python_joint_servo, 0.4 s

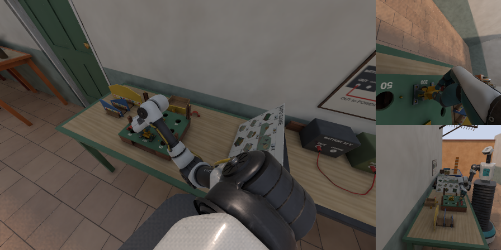R joints 25 9 111 33 -101 -66, 521 -216 134, 33 -21 -92, 31 95 -11, 0, tips 15 36 124, 16 58 126, 6 44 75, -10 40 66, -21 39 60. Torso joints 326. Base. Head -46 46. Camera 72 -61 665, 45 -50 -74, -72 -70 4
arm.servo_j([0.443, 0.151, 1.930, 0.573, -1.771, -1.153])
arm.gripper.move(0.000)
arm.move_thumb(0.015, 0.036, 0.124)
arm.move_index(0.016, 0.058, 0.126)
arm.move_middle(0.006, 0.044, 0.075)
arm.move_ring(-0.010, 0.040, 0.066)
arm.move_little(-0.021, 0.039, 0.060)
torso.move(0.326)
base.move(0.000, 0.000, 0.000)
head.move(-0.800, 0.801)

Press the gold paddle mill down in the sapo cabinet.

arm.servo_j([0.438, 0.082, 1.938, 0.439, -1.785, -1.228])
arm.gripper.move(0.002)
arm.move_thumb(0.015, 0.034, 0.125)
arm.move_middle(0.006, 0.043, 0.075)
arm.move_little(-0.021, 0.039, 0.059)
